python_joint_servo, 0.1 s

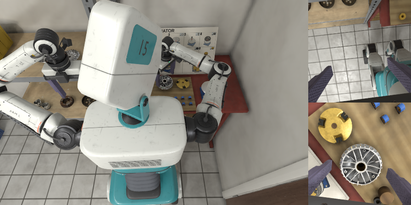R joints 85 30 -82 84 -95 96 8, 519 -149 79, 0 0 -100, -72 70 0, 128. L joints 134 60 -77 125 -39 114 -101, 231 240 331, 0 0 -100, 0 -100 0, 128. Torso joints 306. Base. Camera -215 -67 912, 55 0 -83, -4 -100 -2
right.servo_j([1.490, 0.522, -1.427, 1.474, -1.651, 1.670, 0.145])
right.gripper.move(0.128)
left.servo_j([2.342, 1.051, -1.352, 2.183, -0.674, 1.995, -1.756])
left.gripper.move(0.128)
torso.move(0.306)
base.move(0.000, 0.000, 0.000)

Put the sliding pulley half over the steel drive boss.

right.servo_j([1.483, 0.523, -1.430, 1.482, -1.656, 1.662, 0.152])
